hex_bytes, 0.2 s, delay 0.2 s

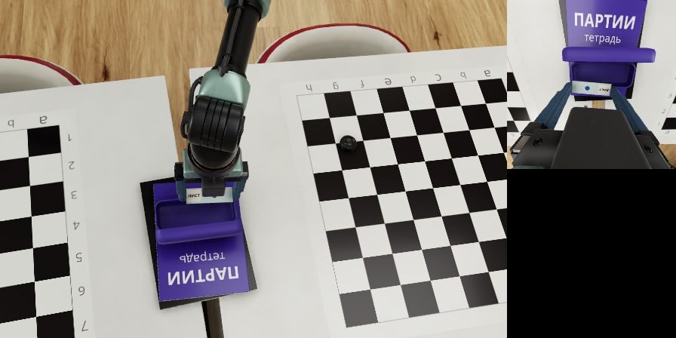R 14 802 293, 0 100 0, -100 0 -8, 75. Camera 870, 10 92 39, 99 -11 0

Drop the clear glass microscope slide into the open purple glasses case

81A84280E7FB8047F41C0
